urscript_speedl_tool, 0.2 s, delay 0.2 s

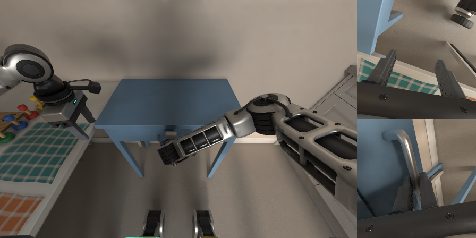R -29 510 315, 0 75 66, 0 66 -75, 12. L -300 316 246, 0 100 0, 17 0 -98, 62. Base. Head 0 48. Camera 556, 0 74 67, 100 0 0

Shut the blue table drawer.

speedl(in_tool([0.000, -0.006, 0.005, 0.04, 0.01, -0.02]), a=5) # right
rq_move(234) # right
speedl(in_tool([0.000, 0.000, 0.000, 0.00, 0.00, 0.00]), a=5) # left
rq_move(110) # left
set_base([0.000, 0.000, 0.00])
set_head([0.00, 0.00])
